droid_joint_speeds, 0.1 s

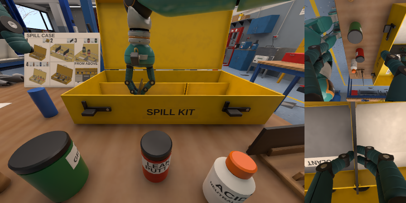R joints 90 17 -68 58 82 -88 -32, 528 43 917, 0 4 -100, 0 100 4, 0, tips 0 -8 145, 12 8 146, -12 8 146. L joints 92 87 -63 137 -63 77 66, 289 180 1068, -2 -26 -97, 100 -9 0, 104, tips 0 62 145, 12 -60 146, -12 -60 146. Torso joints 484. Base. Head 0 30. Camera 198 0 1066, 87 0 -50, 0 -100 0

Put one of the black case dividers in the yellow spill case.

[-0.02, -0.03, -0.01, -0.08, -0.02, 0.03, -0.05, 1.00, 0.000, 0.000, 0.000, 0.000, 0.000, 0.000, 0.000, 0.000, 0.000, 0.00, 0.00, 0.00, 0.00, 0.00, 0.00, 0.00, 0.17, 0.000, 0.000, 0.000, 0.000, 0.000, 0.000, 0.000, 0.000, 0.000, 0.000, 0.000, 0.000, 0.00, 0.00, 0.00]
